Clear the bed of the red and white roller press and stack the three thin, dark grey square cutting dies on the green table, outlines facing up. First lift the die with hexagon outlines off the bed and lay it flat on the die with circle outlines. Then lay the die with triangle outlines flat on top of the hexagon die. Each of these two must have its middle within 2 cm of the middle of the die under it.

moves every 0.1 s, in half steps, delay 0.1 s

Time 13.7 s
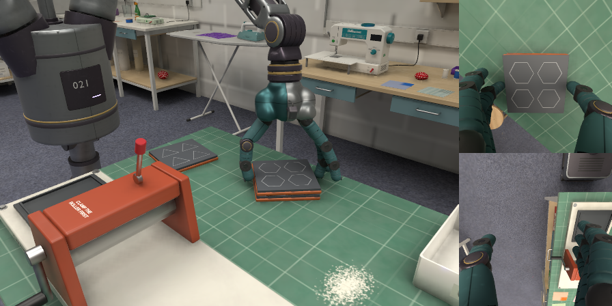C527 R334552378500600499571500571202t500381732i537616735m500616735r463616735e297414471 L529618459501599483400501498163t500598732i537371730m500406735r463371730e471483558

Lt500504500i500475484m500497500r500479486
Lt500499500i500483487r500481486
Lt500497500i500490491m500501500r500485488
Li500494494r500491493
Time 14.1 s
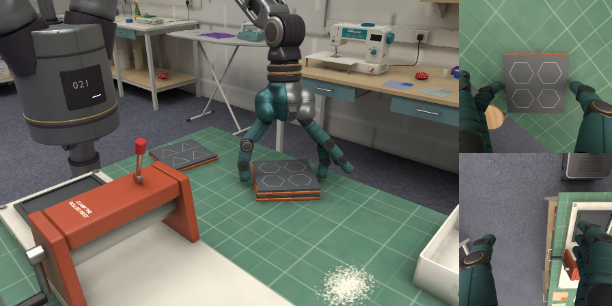C527 R334552378500600499571500571202t500381732i537616735m500616735r463616735e297414471 L529618459501599483400501498176t500604732i537342712m500400735r463343712e471483558

Lr500496496
Li500498498r500498498
hold
Li500499500
Li500499500
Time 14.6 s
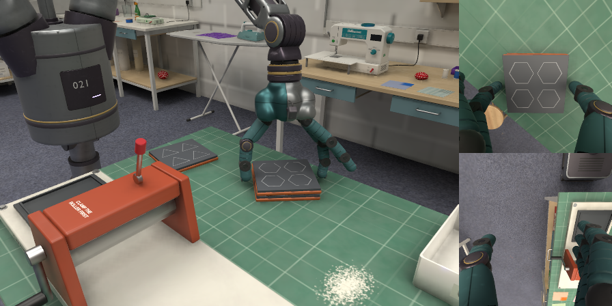C527 R334552378500600499571500571202t500381732i537616735m500616735r463616735e297414471 L529618459501599483400501498173t500602732i537336706m500400735r463337707e471483558

hold
L498494504t500498500m500502500
L498482504m500504501
L498468504t500489502i500504503m500518503r500505504
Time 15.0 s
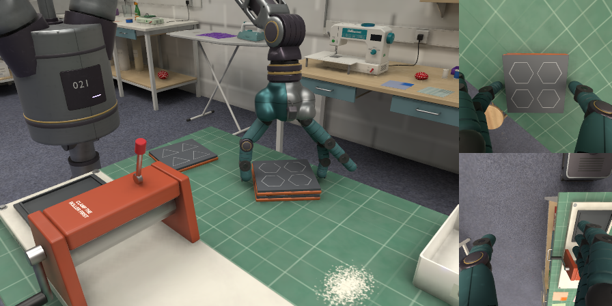C527 R334552378500600499571500571202t500381732i537616735m500616735r463616735e297414471 L529618459501599483400501498171t500601732i537336706m500402735r463337707e471483558

L489454511t500497500i500501500m500503500r500499500
L473450519500500500500t500493501i500503503m500510501r500503503
L449456533500496500500t500504499i500497498m500493498r500498498
L424468546500490500500t500499500i500500501m500503500r500501501
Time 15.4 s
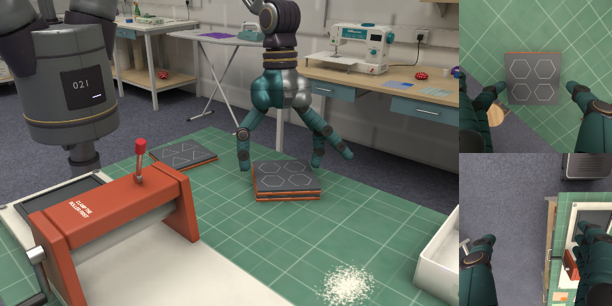C527 R334552378500600500571500571202t500381732i537616735m500616735r463616735e297414471 L526610461502598482400502498154t500594733i537337708m500412736r463339710e472473561

L407482556501484503500t500503499i500499499m500493499
L399490560501480503500r500494494
L400496562503478503500i500498498m500495499r500497497
R501496503 L401498560503478503500r500497497e463438495
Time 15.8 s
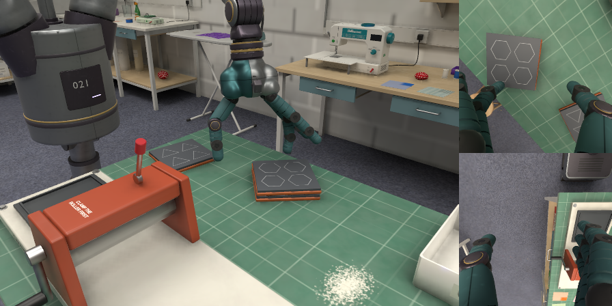C527 R334552378500600500571500571202t500381732i537616735m500616735r463616735e297414471 L507607472506598481401503485163t500597732i537337707m500406735r463339710e467450566

L401496560505478504500r500494495
L398498562505480504500
L399496560503480503500r500497497
L399498560503480503500
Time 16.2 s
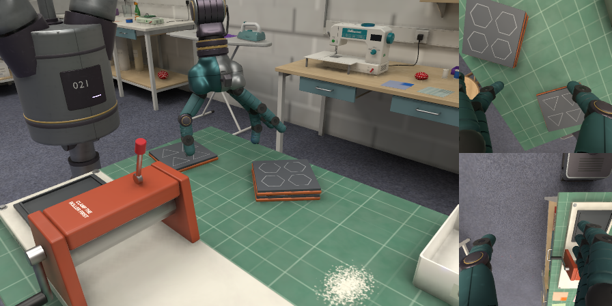C527 R334552378500600500571500571202t500381732i537616735m500616735r463616735e297414471 L486607485508598482405502468164t500597732i537336706m500405735r463335706e456434565

L402500559505478504500
L404504558506478502500
L416508551506480502500
L430512542504480502500
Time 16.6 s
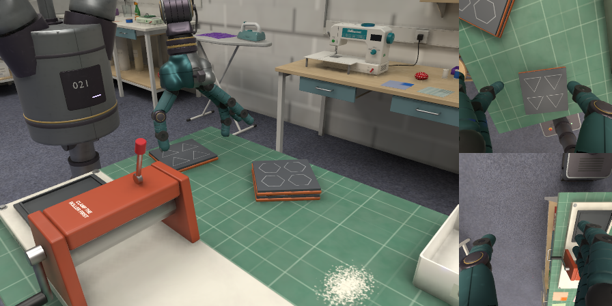C527 R334552378500600500571500571202t500381732i537616735m500616735r463616735e297414471 L466607497510598484412501453164t500597732i537336706m500405735r463336706e440423558

L453518530504482502500
L471522518504488500500
L488518508504494500500
L494510504
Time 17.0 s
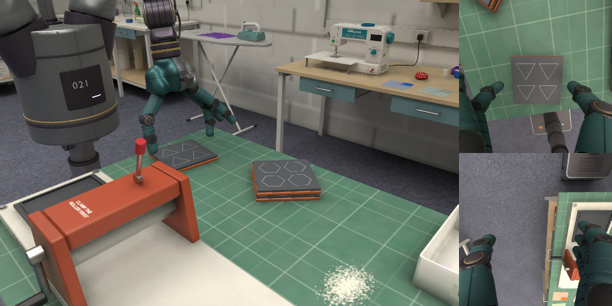C527 R334552378500600499571500571202t500381732i537616735m500616735r463616735e297414471 L457611502511598486418501443164t500597732i537336706m500405735r463336706e428421551

hold
R500494504
hold
hold
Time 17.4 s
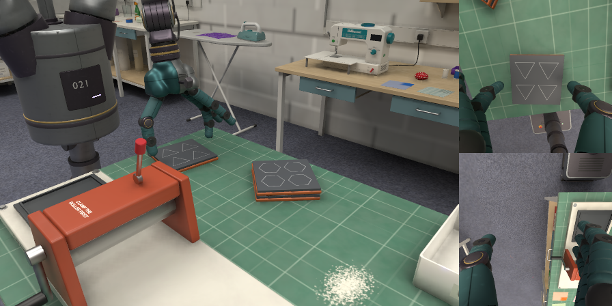C527 R334552378500600499571500571202t500381732i537616735m500616735r463616735e297414471 L457612502511599487418502442164t500597732i537336706m500405735r463336706e427422549

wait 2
L501516503
L503534503497502501500
L503540503
L501532503
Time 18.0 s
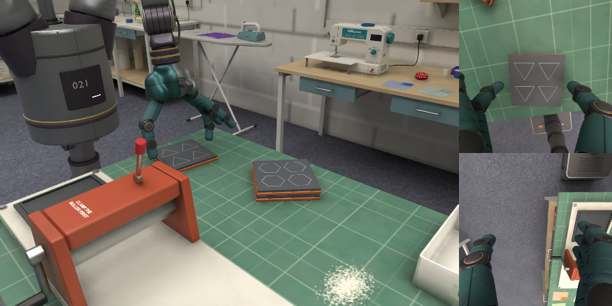C527 R334552378500600499571500571202t500381732i537616735m500616735r463616735e297414471 L457616502511599487418502443164t500597732i537336706m500405735r463336706e429425547

L498520504
L498512504
hold
hold
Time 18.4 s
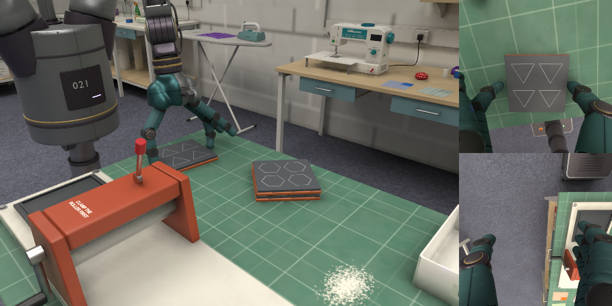C527 R334552377500600499571500571202t500381732i537616735m500616735r463616735e297414471 L458621502510598486418501443165t500598732i537336706m500405735r463336706e430430545

hold
hold
L499498502t500495500m500505500
L499496502
L499494502m500505500
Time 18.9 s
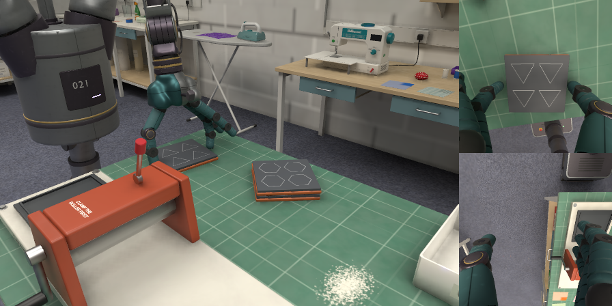C527 R334552378500600499571500571202t500381732i537616735m500616735r463616735e297414471 L458621502510598486418500443163t500597732i537336706m500406735r463336706e431430545

Lt500502500m500505500
Lm500505500
L500498504m500505500
L499500502t500495501i500501501m500507501r500501501
